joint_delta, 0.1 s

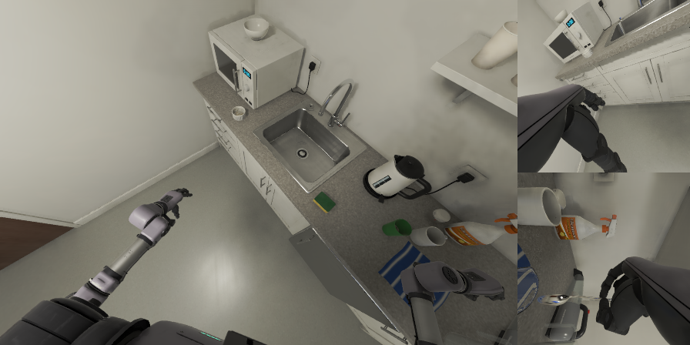R joints -13 40 84 -37 -76 48, 316 -704 221, -43 -73 -54, 73 -63 27, 0, tips 16 38 108, 21 51 108, 5 44 64, -12 42 57, -28 40 52. L joints -32 36 107 20 -36 17, 320 432 74, 0 0 -100, -100 0 0, 96, tips 15 12 123, 26 -105 124, 5 -106 125, -16 -106 122, -40 -102 103. Torso joints 718. Base. Camera 219 18 899, 41 12 -90, 29 -96 0

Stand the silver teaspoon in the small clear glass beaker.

R504498499498498495501t500503499i500498499m500500500r500500500l500500500 B500500500
